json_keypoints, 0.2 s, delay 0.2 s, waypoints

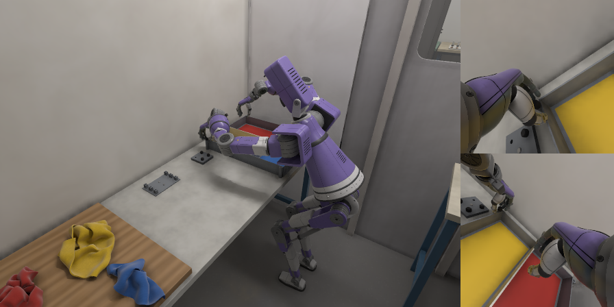R 563 -180 992, 0 0 -100, 98 20 0, 39, tips 15 20 125, 21 74 126, 4 74 126, -13 75 122. L 698 41 884, 0 0 -100, -100 4 0, 39, tips 16 -18 123, 21 -72 125, 3 -71 126, -13 -70 122. Base. Camera -372 1278 1760, 50 -69 -52, -82 -57 -2
{"right": {"points": [562.7, -179.7, 1112.2, 533.4, -185.6, 992.2, 591.6, -174.0, 992.1], "thumb": [14.5, 20.1, 124.6], "index": [21.3, 74.4, 125.6], "middle": [3.8, 74.5, 125.6], "ring": [-12.7, 74.7, 121.8]}, "left": {"points": [698.3, 41.5, 1003.6, 668.9, 42.7, 883.6, 727.9, 40.1, 883.7], "thumb": [15.5, -17.7, 123.5], "index": [20.9, -72.3, 124.9], "middle": [3.5, -71.2, 125.8], "ring": [-12.7, -70.2, 122.0]}, "base": [0.0, 0.0, 0.000]}

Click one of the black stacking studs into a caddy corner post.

{"right": {"points": [563.0, -179.7, 1112.0, 534.5, -185.0, 992.0, 591.7, -174.3, 992.0], "thumb": [14.7, 20.2, 124.6], "index": [20.5, 74.2, 125.6], "middle": [3.9, 74.5, 125.6], "ring": [-12.6, 73.1, 121.8]}, "left": {"points": [697.8, 42.3, 1002.6, 672.7, 43.1, 882.6, 723.6, 40.9, 882.7], "thumb": [14.3, -24.9, 124.3], "index": [20.7, -70.5, 124.9], "middle": [4.5, -70.2, 124.8], "ring": [-12.7, -70.5, 122.0]}, "base": [-0.8, 0.2, 0.000]}
